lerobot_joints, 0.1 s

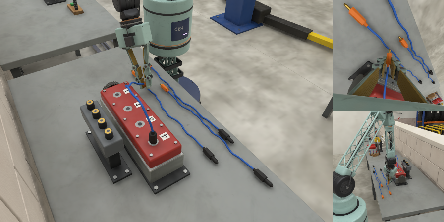R joints 52 41 136 128 23 49, 493 -430 67, 41 -4 -91, 69 66 29, 16. Torso joints 155. Camera 1327 -846 798, -61 38 -70, 53 85 0
{"j1.pos": 52.3, "j2.pos": 41.2, "j3.pos": 136.1, "j4.pos": 128.4, "j5.pos": 22.9, "j6.pos": 48.9, "grip.pos": 9, "t1.pos": 155.0}

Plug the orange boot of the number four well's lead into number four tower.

{"j1.pos": 52.2, "j2.pos": 37.4, "j3.pos": 135.9, "j4.pos": 113.6, "j5.pos": 20.9, "j6.pos": 55.2, "grip.pos": 0, "t1.pos": 155.0}
